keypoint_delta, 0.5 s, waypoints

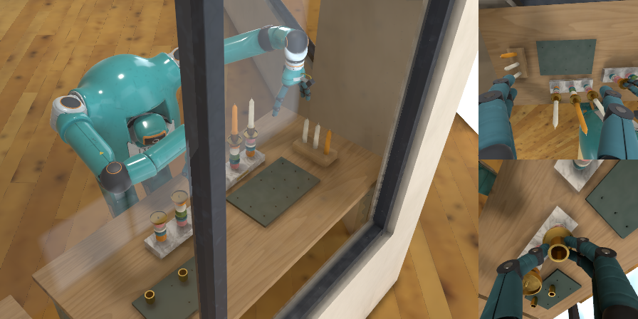R -126 1256 1292, 0 100 0, 100 0 0, 20, tips 0 -20 145, 12 17 146, -12 18 146. L 183 1037 1447, 0 100 0, -74 0 -67, 126, tips 0 75 145, 12 -74 147, -12 -74 147. Base. Camera 1432, 1 67 75, 100 -1 0

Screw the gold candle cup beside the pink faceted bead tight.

R500500500516500499484500501t500524490i500483494m500484494 L500500500 B500500500
